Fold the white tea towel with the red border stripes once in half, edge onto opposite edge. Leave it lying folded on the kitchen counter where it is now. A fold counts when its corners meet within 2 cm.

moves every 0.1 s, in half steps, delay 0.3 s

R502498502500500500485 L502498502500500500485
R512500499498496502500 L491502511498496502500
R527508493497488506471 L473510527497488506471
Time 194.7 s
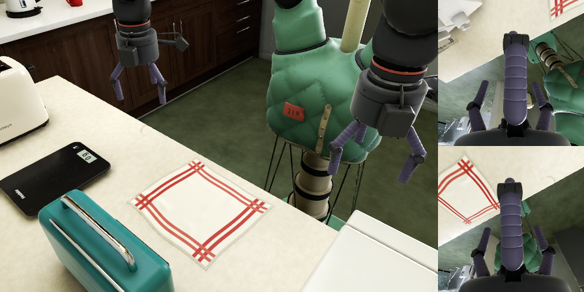C538 R457595420500600500424500565102e495488484 L555585347500600500424500565102e615480395

R546518487495480508500 L451524545495482508500
R560528482493476509460 L433538559493476509460
R568538481493476509460 L422554568493476509460
R568546481493476511460 L420562570493476511460
R568552481493476509477 L424570568493476511460
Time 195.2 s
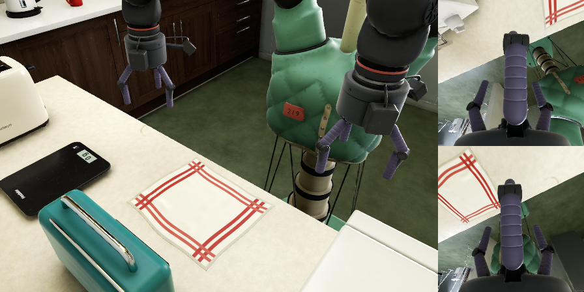C538 R462597418497600498419499559093e497487484 L550588352497600498419499559102e613480396

R564556481493474509483 L427574565493474513460
R560560482493474509500 L431580563493474511460
R556566484493474509500 L433586559495476512500
R548566487491476509500 L440586554495476512500
R537566490493478509500 L449586547495478512500
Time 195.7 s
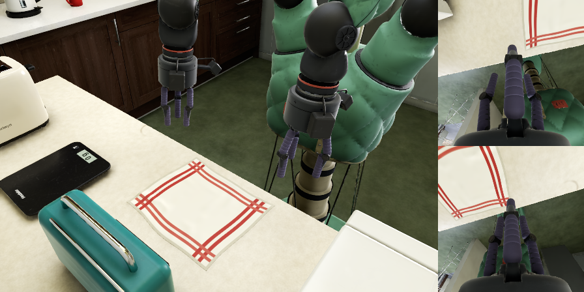C538 R476608413490599492410495543029e500487480 L533603366491599491410496543062e601484396

R527556493493480509500 L462574536495480512500
R521544494495484508500 L473560525495484510500
R514528498495488506500 L484540514495488506500
hold
L500506504
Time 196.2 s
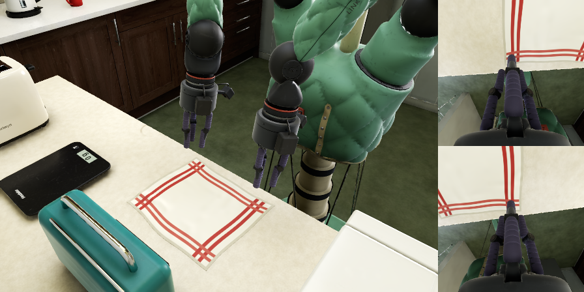C538 R484624410485598485404489526029e501495473 L521623376485598485404490527028e585495395

hold
R502498502
hold
L502496500
hold
R502496502 L504494500
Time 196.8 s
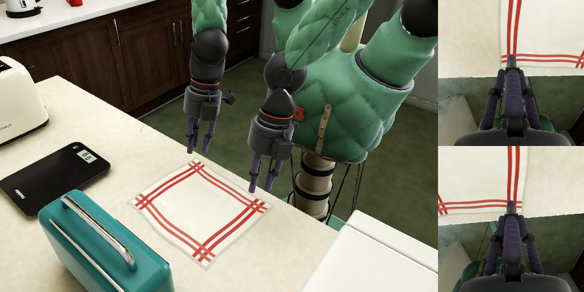C538 R485626410484597483404489524029e501496472 L520626377485597483404489524028e583497396

R504494502 L504494500
L504494500
hold
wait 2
R499528506500508500500 L504528504500490500500
R499558510500516500500 L503558506500482502500
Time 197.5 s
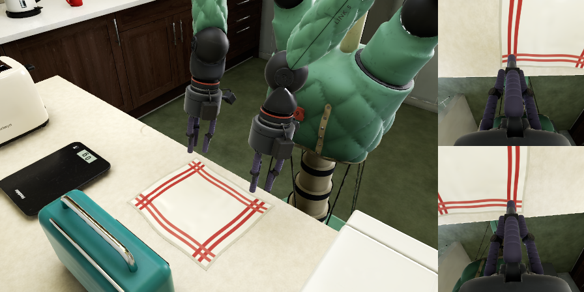C538 R485625410484597483404489524029e501496473 L520625377485597483404489524028e583497396

R503574512500520500500 L507574509500478500500
R505566511500516500500 L507566507500482500500
R507546507 L507546507
R506530505500504500497 L506530505500496502497
R504514502 L504516504
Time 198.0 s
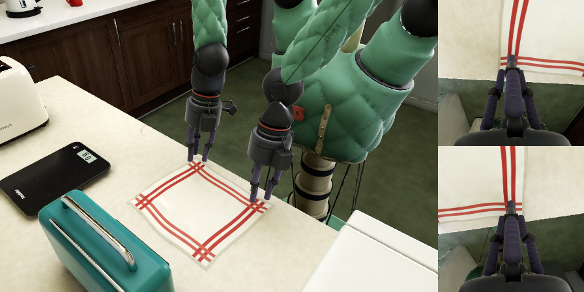C538 R485635411483597485406489532029e500501470 L521634378487597482402489515028e580503395

R504506500 L502508504500500502489
R508508499500500500490 L499506506500500500500
R510508499500500500490 L497508510500500500490
R512508497500500500490 L497508512500500500490
R514508498500500500491 L497508514500500500491
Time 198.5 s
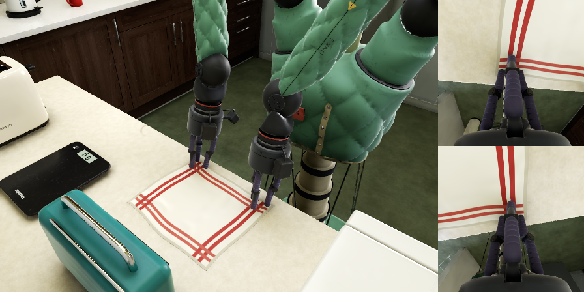C538 R486639412483597485407489535024e499506468 L521639379486597482401488512026e579508394

R514508498500500500495 L496508516500500500492
R514508498 L496510516500500500492
L499508512500500500495
hold
L501508506
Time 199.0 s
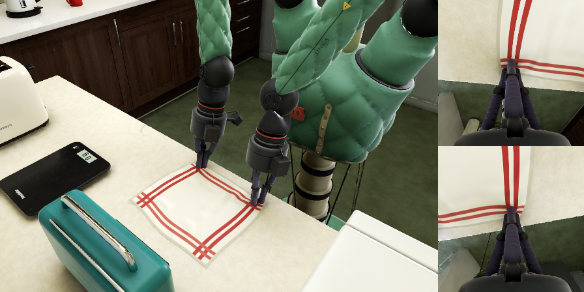C538 R488640411482597486407488535004e500507467 L520640381487597481401489511007e577508396

hold
hold
hold
L502508504502502500490
hold
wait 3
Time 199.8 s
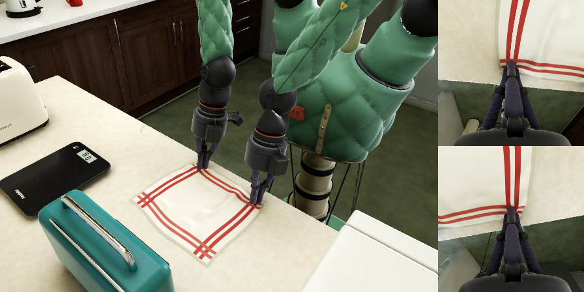C538 R488640411482597485407488535004e501507467 L520640381487597481401489511005e577508396

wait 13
R506482501 L502482504
R506456501 L502456504
R502420500 L500420502e517442508
R500392500 L502394502
R502380502 L504380502
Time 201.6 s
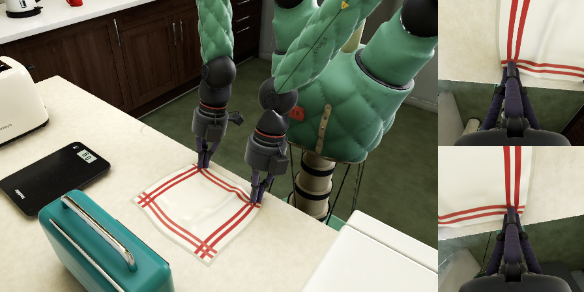C538 R489638411483598486407489535004e501505467 L519638381486597482401488512004e578507396

R502376502 L502376502
R504374500 L502374502
R504374500 L502374502
R504374502 L504374502
R504378502 L504378502
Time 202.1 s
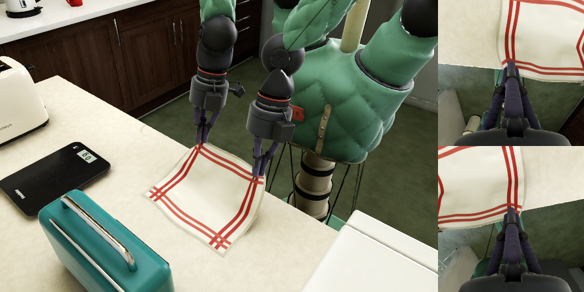C538 R488614411482597485407489535004e506489477 L519614381486597481401488512004e587490401

R502386502 L502386502
R500402498 L500402500
R500434498 L500434498
hold
R502488500 L500488500
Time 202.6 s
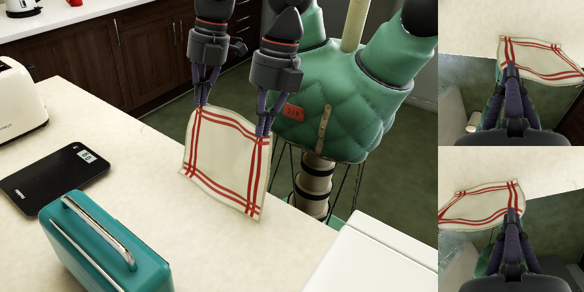C538 R489591411483597485407489535004e512479487 L520591381486597482401488512004e596480407

hold
hold
R502496502
hold
hold
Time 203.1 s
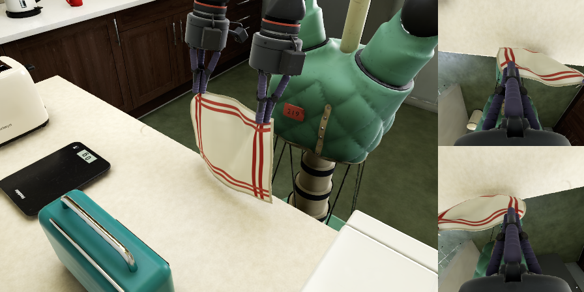C538 R488585410483597486407489535004e514477491 L519585381486597482401489512004e600478409

L502500502
hold
hold
hold
hold
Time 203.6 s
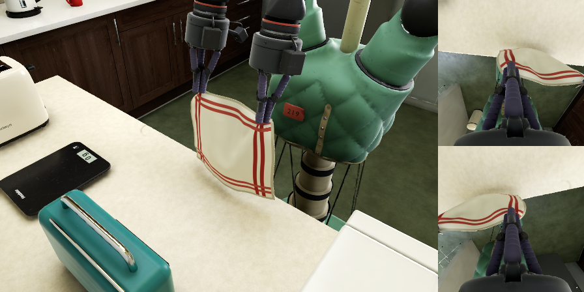C538 R488585410483597486407489535004e514477491 L519585381486597482401488512004e600478409

R487516487 L487516487
R471534469 L473534469
R455556451 L457554451
R446564442 L448564442
R444566438 L444566438
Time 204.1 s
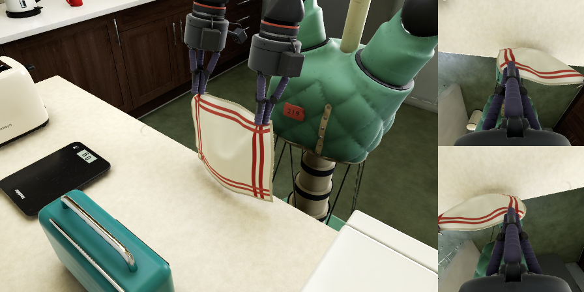C538 R487586409483597485407489535004e513477490 L518587380486597482401488512004e599478408

R442564438 L442564438
R442564438 L441562435
R442564438 L441564435
R442568438 L442568438
R446572442 L446572442
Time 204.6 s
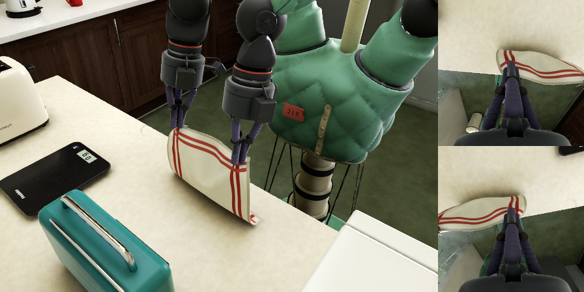C538 R475600396483598486407489535004e505487475 L506601367487598482401489512004e585489400

R455578451 L455578449
R468580462 L466580462
R489566487 L491566487
R515548514 L515546514
R538524540 L538524540
